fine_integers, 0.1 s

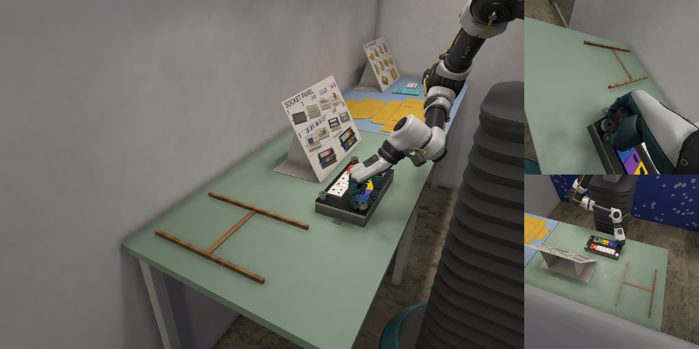R 190 -364 69, 1 -1 -100, 63 -78 1, 15, tips 9 25 125, 22 66 125, 7 44 70, -10 42 63, -22 41 57. Base. Camera 963 -96 599, -69 -54 -48, -60 80 -4
19049,-36437,6887,29537,10401,131,1507,877,2512,12464,2232,6608,12541,660,4431,7034,-990,4171,6277,-2193,4062,5712,0,0,0

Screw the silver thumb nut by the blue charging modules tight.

19008,-36449,6880,29538,10400,123,354,-23,3413,12464,3032,5808,12541,658,4425,7037,-990,4170,6281,-2180,4063,5724,-3,-1,-3
